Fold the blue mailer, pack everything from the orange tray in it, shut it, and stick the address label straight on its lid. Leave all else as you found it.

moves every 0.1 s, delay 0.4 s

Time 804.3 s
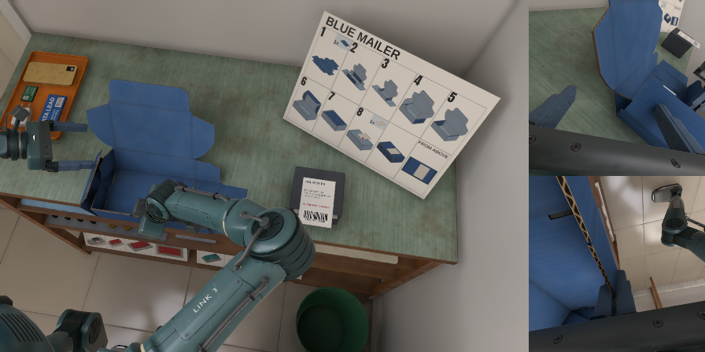C566 R433739326457590508484501401003e507646289 L399723370588543518527484405110e313644330

L511503501499514496500e519522503
L514502499499514496493
L519502494500512497500e520520501
L524501490500510498500
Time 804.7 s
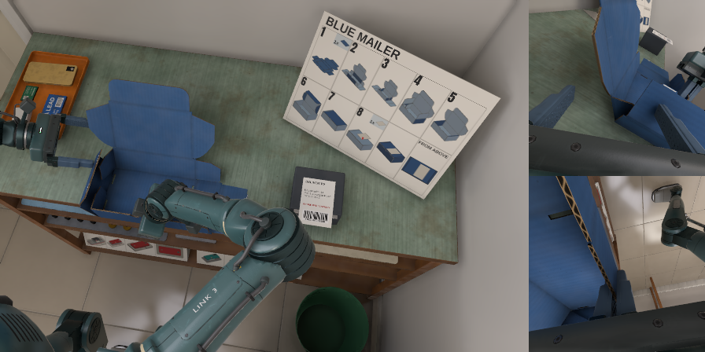C566 R433739326457590508484501401003e508646289 L403725371594535498505481402110e321651332

L516501493
L506501497500501500500
hold
hold
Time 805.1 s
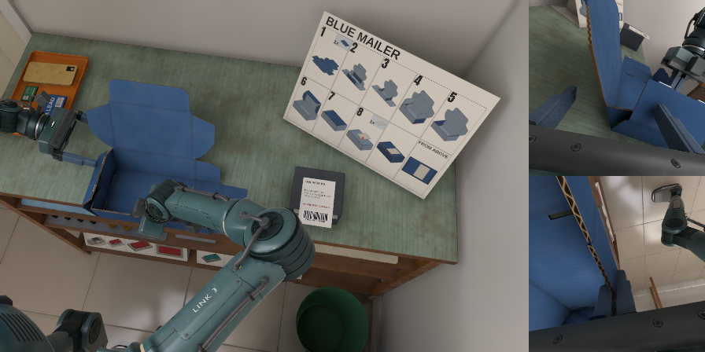C566 R433739326457590508484501401003e507646289 L409725369593530479484480403103e331660333

L500500500501500500500
hold
hold
hold
